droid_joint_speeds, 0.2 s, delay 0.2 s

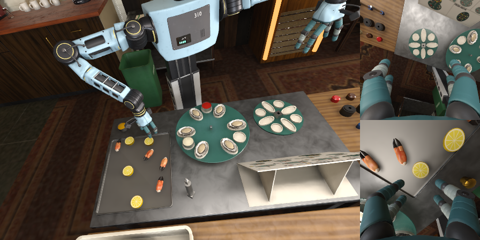R joints 55 98 -97 135 -119 58 27, 257 -349 112, 0 0 -100, -95 -32 0, 59, tips 18 -38 131, 19 37 131, -19 37 131, -19 -37 131. L joints 110 68 -88 98 -80 109 -59, 451 354 427, 0 0 -100, 0 -100 0, 112, tips 19 66 131, 19 -66 131, -19 -66 131, -19 66 131. Torso joints 812. Base. Camera 864 -310 824, -63 14 -77, 39 91 -15

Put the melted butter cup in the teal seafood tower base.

[-0.19, 0.51, -0.19, -0.06, 0.04, -0.45, -0.91, 0.47, 0.000, 0.000, 0.000, 0.000, 0.000, 0.000, 0.000, 0.000, 0.000, 0.000, 0.000, 0.000, 0.00, 0.00, 0.00, -0.01, 0.00, 0.00, 0.00, 0.00, 0.000, 0.000, 0.000, 0.000, 0.000, 0.000, 0.000, 0.000, 0.000, 0.000, 0.000, 0.000, 0.000, 0.000, 0.000, 0.00]
